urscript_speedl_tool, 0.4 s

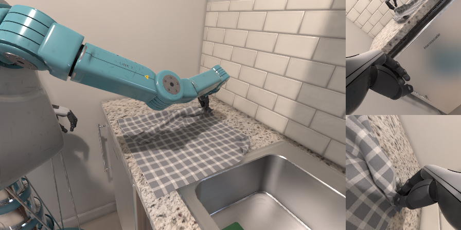R 174 367 815, 30 93 20, -48 -4 88, 0, tips 16 39 126, 21 52 126, 5 50 127. L -454 463 721, 16 98 7, -90 18 -41, 10, tips 15 -34 124, 21 -59 125, 4 -60 125. Camera 1324, 2 46 89, 100 -5 0

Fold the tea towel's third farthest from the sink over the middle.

speedl(in_tool([0.020, -0.007, 0.050, -0.02, 0.00, 0.01]), a=5) # right
rq_move(254) # right
set_thumb([0.000, 0.000, 0.000]) # right
set_index([0.000, 0.000, 0.000]) # right
set_middle([0.000, 0.000, 0.000]) # right
speedl(in_tool([0.000, 0.000, 0.000, 0.00, 0.00, 0.00]), a=5) # left
rq_move(229) # left
set_thumb([0.000, 0.000, 0.000]) # left
set_index([0.000, 0.000, 0.000]) # left
set_middle([0.000, 0.000, 0.000]) # left
